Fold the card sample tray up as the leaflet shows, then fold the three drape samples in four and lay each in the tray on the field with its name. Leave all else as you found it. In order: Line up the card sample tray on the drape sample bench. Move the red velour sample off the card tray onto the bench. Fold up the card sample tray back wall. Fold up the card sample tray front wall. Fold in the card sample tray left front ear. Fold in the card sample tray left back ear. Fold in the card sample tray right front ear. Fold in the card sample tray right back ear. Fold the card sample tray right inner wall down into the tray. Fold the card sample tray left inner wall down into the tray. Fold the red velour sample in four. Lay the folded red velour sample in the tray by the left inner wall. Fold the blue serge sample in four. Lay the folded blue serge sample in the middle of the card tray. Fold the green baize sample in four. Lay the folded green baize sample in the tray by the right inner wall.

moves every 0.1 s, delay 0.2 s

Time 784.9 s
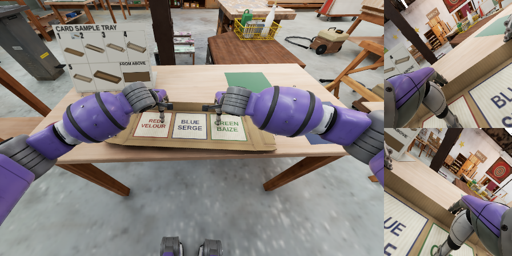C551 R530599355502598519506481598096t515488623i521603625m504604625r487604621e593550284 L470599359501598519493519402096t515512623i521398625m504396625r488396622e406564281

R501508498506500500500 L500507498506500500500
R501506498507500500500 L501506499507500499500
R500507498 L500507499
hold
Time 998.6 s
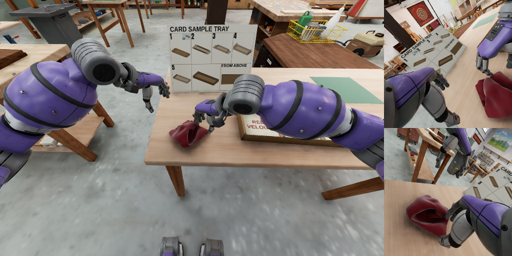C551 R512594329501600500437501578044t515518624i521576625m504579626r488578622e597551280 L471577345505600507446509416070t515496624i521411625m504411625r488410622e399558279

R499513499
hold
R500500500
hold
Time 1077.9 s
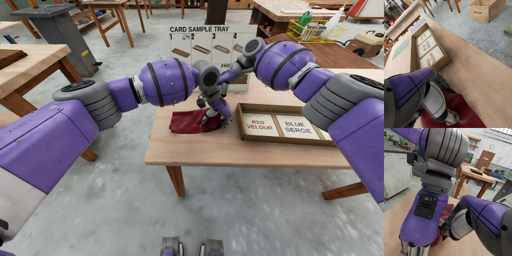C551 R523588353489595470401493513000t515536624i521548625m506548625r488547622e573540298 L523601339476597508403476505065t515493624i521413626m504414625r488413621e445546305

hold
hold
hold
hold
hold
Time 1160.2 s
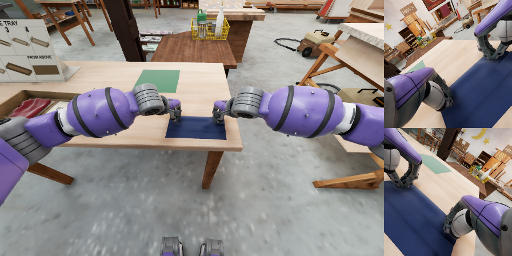C551 R528604344494600502483497598000t515542623i521554625m504555624r487557622e600545281 L484604347506600502472503404000t515459623i521446625m504446624r488443622e407556287

Lt500507502
Rt499494502i501503501 Lt500508502i501496501m499495502
Rt499493502m499504502 Li500496501
R501504497t499488502i501507501m499509502r500504500 L499503498t501514502i500492501m499490502r500496500
R502504492t500480501i500514500m499516502r500509500 L497503493t501521502i500485500m500483502r500491500
R503504488t500472500i500521499m500520501r500515500 L496504488t501529501i500478499m500479501r500489500
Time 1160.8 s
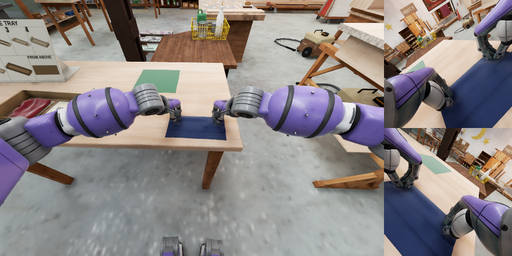C551 R528604344494600502483497598000t515540624i521556625m504555625r487557622e599545281 L484604347506600502472503404000t515459623i521444625m504445624r488443622e407556287

R503504488t500466499i499526498m500524500r500517500 L496504488t500535499i499474498m500475500r500487500
R502504489t500463497i499519499m501528498 L496504489t499537496i500484499m500475498r500484500
R503504490t498463495i500512500m501527497r500517500 L496505490t498537494i500489500m500485499r500481500
R503504490t497467494i500510501m500514500r500516500 L496505490t498532493i500490501m500490500r500484501
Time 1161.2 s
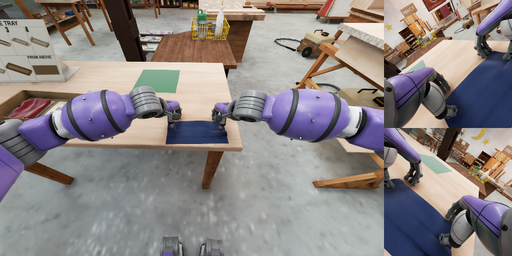C551 R528604340494600502483497598059t519510623i521585624m504583625r487576622e602545279 L483603342506600501472503404061t520491623i521415624m504415625r488426622e405556285

R503503491t496472493i500512501m500508501r500519500 L496503491t497526494i500488501m500491501r500481500
R501501492i500509501m500504502r500513500 L497502491t498505501i500489501m500490501r500484499
R501502492t499508504m500503501r500510500 L497502491t498489506m500491501r500489499
R501502493t499515506i500503500 L498502492t498485506i500497500m500494500
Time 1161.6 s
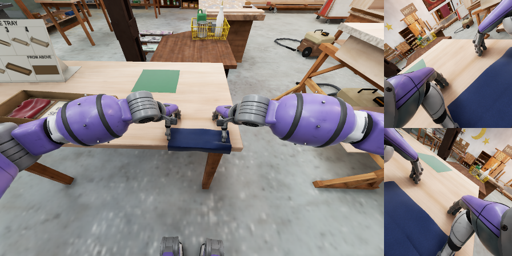C551 R529604336494600502483497598096t516475617i521599626m504602624r487598622e603546277 L482604339506600502472503404096t517524618i521401625m504400625r487402622e403557283

R502502493t499516506m500499501 L498502493t499489504
R502502495t500511504 L499503495t499491503m500501500
R501502497t500510504 L499503497t499492502m500503500
Rt499510503m500498501 Lt499493502
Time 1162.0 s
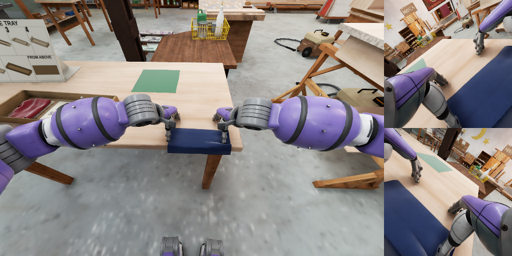C551 R530604334494600502483497598096t516485622i521602625m504604625r487602622e604546276 L481604336506600501473503404096t516512623i521398625m504394625r487397622e402557282

hold
Rt499509503m499497501 Lt499494502
Rt499509502m499497500 Lt499494502
hold
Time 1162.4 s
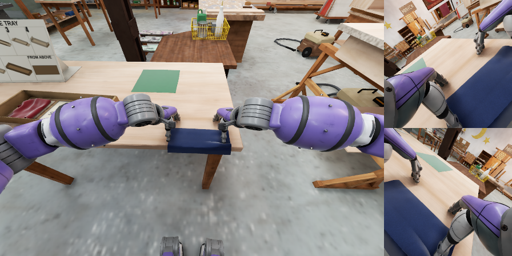C551 R530604333494600501483498598096t515490624i521602625m504604626r487603622e604546275 L481604336506600500473502404096t515510624i521398625m504397625r487397622e402556282

Lt499494502
R500504501t500507502
Rm501499500 Lt499493502
hold
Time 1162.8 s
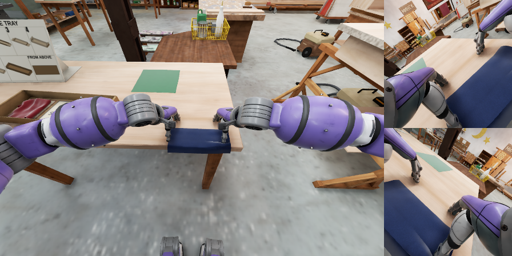C551 R530604333494600501483498598095t514492624i521602625m503601626r487603622e604546276 L481604336506600500473502404096t515509624i521398625m504397625r487397622e402556282

R500499499502500500500t501508500i500497500m501496499r500496500 L500498499502501500500t500493501i500503500m500506500r500505500
R499489496504499499500t501511500i500491500m500491500r500491500e503494499 L501488497505502500500t500488500i500509500m500511500r500510500e495494500
R498483497506498499500t501510500i500489500m500488500r500489500 L503482497506502500500t500489500i500511500m500512500r500512500
R498486500506499500500t500509499i500490499m500488500r500489500 L506486499506501500500t500491499i500510499m500512500r500512500
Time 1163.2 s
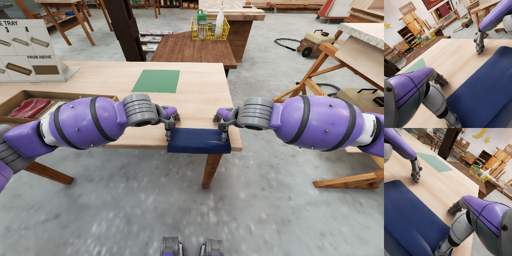C551 R529602332495600503482497598082t515500625i521597626m504597625r487598622e605544275 L481602335506600502471504404084t515502625i521403626m504403625r487403622e401555282

R499495504504500501500t499511500i500490500m500488500r500489500 L510495503504500499500t500490500i500510500m500512500r500512500
R499500507503500501500t500512500i500489500m500488500r500489500 L511501505503500499500t500488500i500511500m500512500r500512500
R499501508503500500500t500511500i500488500m500490500r500489500 L511501506503500499500t500488500i500512500m500511500r500511500
R499500506504500500500t500505500i500497500m500499500r500494500 L511500506503500499500t500498500i500502500m500501500r500504500
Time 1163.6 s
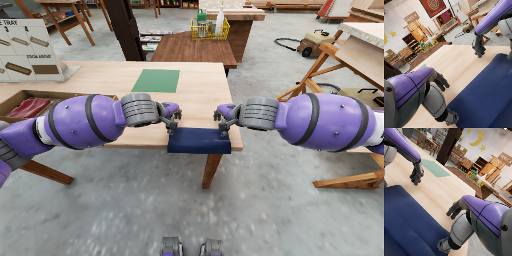C551 R529598333495599509482491598059t515510624i521585625m504583625r487585622e605543275 L484598335506599508471510405060t515491624i521415625m504417625r488417622e402555283

R500502504t500498500i500499500m500498500r500499500 L509502505503500499500t501488498i500507499m500503499r500503500
R501508503t500502500i500497500m500498500r500497500 L504508503t500499500i500503500m500502500
R500512502t501509498i500493499m500496499 L501513502t500494500i500505500
R499513501t500501500i500498500m500498500r500498500 L500514501t501485497i500510498m500507499
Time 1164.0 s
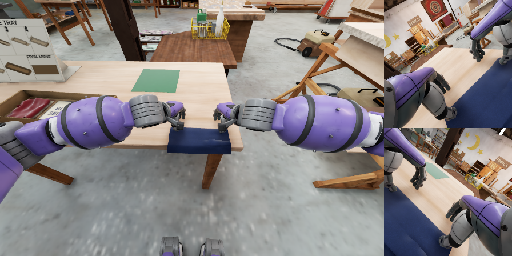C551 R529599336494599513481487597047t515516625i521578626m504577626r487578622e605544275 L488599338508599512471514405041t515479624i521424625m504423625r488424622e405557285

R499511501t500504500i500497500m500498500r500499500 L500511501t500501500i500499500m500501500
Rt499498500i500501500m500500501 Li500497501
R500506500500500500500t500497501 Lt499512502i500495501m500497501
Rm500501500 Lt499513502
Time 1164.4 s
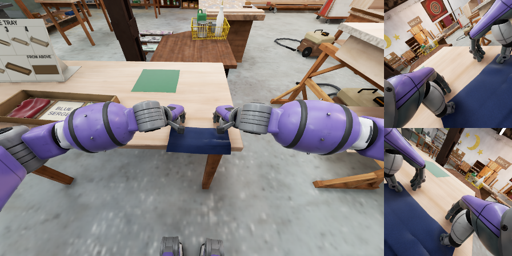C551 R528602336494599513481486597037t515522624i521573625m504574625r487575622e604547275 L488603339508599513471515405028t516471623i521429625m504428625r488425622e406559284

Rt500496501 Lt499513502
L499505499t499514502
Rt501496501 Lt499514501
Rt501495501
